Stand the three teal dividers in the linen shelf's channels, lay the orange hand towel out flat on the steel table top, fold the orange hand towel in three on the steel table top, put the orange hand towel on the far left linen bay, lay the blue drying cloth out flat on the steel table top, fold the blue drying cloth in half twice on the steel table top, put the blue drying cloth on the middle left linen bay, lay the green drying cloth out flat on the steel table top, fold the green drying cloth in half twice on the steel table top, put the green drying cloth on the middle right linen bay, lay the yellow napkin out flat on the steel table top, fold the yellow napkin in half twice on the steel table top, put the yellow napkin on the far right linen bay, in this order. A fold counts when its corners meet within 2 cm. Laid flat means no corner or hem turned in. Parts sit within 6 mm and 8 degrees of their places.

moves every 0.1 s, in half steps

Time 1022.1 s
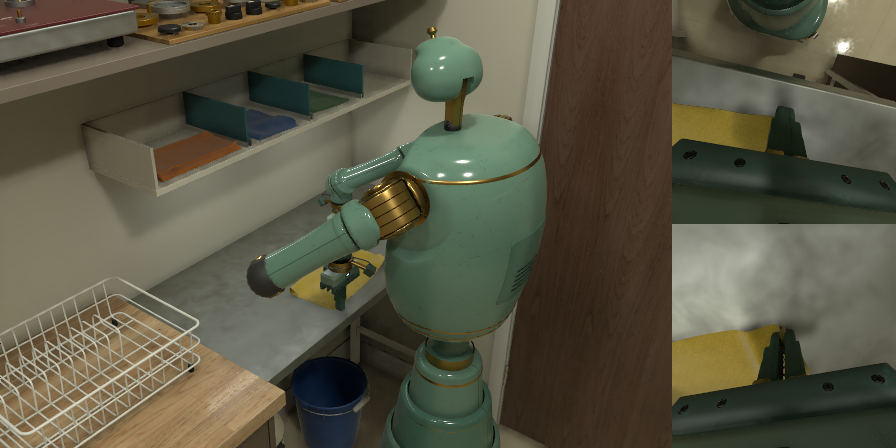C529 R504762691505600493553503585004e569687711 L500764618500600501439500421000e460699558

L493500496
L493500496
L495500497
L497500497
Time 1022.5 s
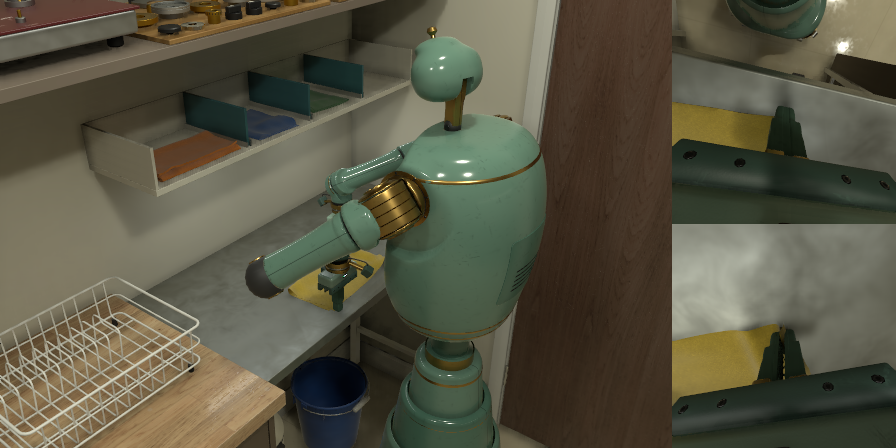C529 R504762691505600493553503585004e569687711 L498764617500600501439500421000e460698557

L497500497
hold
hold
hold
L500496500
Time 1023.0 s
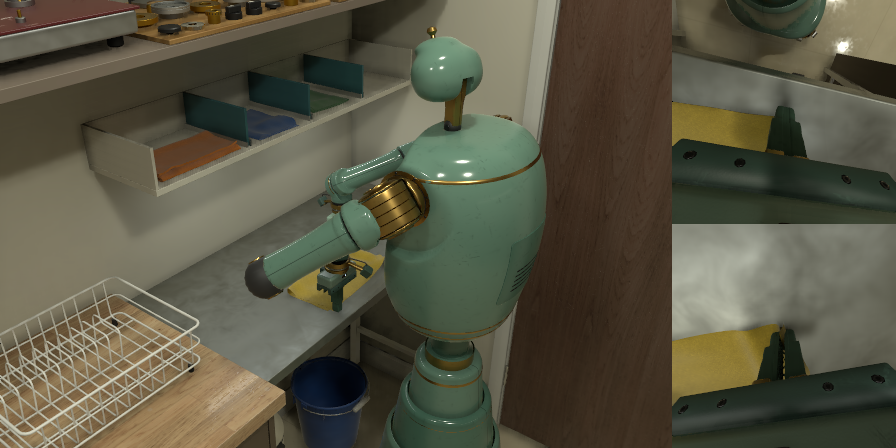C529 R504762691505600493553503585004e569687711 L498764617500600501439500421000e459698556

L500492502
L500486500
L502482500500500500519
L500482500
